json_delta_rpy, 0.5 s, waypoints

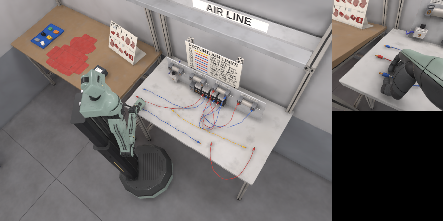R 81 379 1, -35 27 -90, 61 79 0, 12, tips 22 34 129, 23 78 131, 8 52 90, -13 48 80. Base. Camera 609 -826 1925, -12 50 -86, 99 -2 -15

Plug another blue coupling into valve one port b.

{"arm": {"position": {"x": 0.0, "y": -0.3, "z": -5.1}, "thumb": {"thumb_x": 0.0, "thumb_y": -0.1, "thumb_z": 0.0}, "index": {"index_x": 0.0, "index_y": 0.0, "index_z": 0.3}, "middle": {"middle_x": 0.0, "middle_y": 0.0, "middle_z": 0.1}, "ring": {"ring_x": 0.0, "ring_y": 0.0, "ring_z": 0.1}}}
